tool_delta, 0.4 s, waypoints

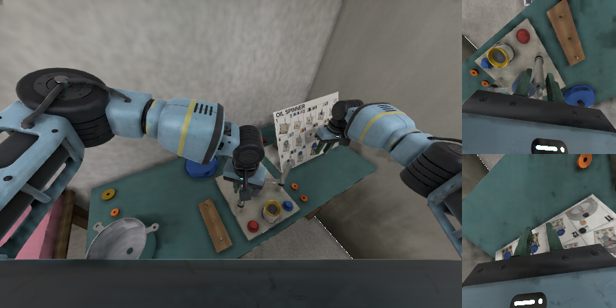R 410 503 479, 1 100 0, -99 1 -12, 29. L 37 454 252, 0 100 1, -95 -1 30, 29. Base. Camera 633, 0 74 67, 100 0 0

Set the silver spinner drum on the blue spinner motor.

R500500500 L503508445500500502500 B500500500
